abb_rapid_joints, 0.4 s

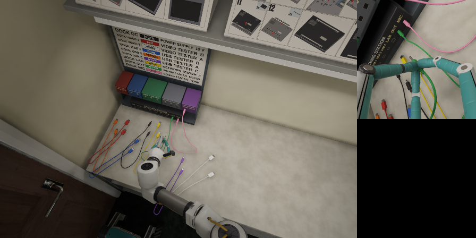R joints 82 47 -120 119 10 -59 -79, 641 -118 115, 74 11 -66, -66 -10 -75, 1, tips 0 -3 198, 8 3 199, -8 3 199. Torso joints 464. Base. Camera 300 -313 1097, 44 15 -88, 34 -94 1
MoveAbsJ [82.0,46.6,-119.8,118.9,9.5,-59.0,-79.4], vmax, fine, tool0;
g_MoveTo 0.8;
Set_thumb [0.0,-2.6,197.6];
Set_index [8.3,3.1,199.2];
Set_middle [-8.4,3.3,198.8];
Set_torso [464.4];
Set_base [0.0,0.0,0.0];

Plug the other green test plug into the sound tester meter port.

MoveAbsJ [82.0,48.5,-120.1,119.9,8.8,-58.7,-79.8], vmax, fine, tool0;
g_MoveTo 0.0;
Set_thumb [0.0,0.8,196.5];
Set_index [-9.2,-0.9,192.2];
Set_middle [8.6,0.3,192.8];
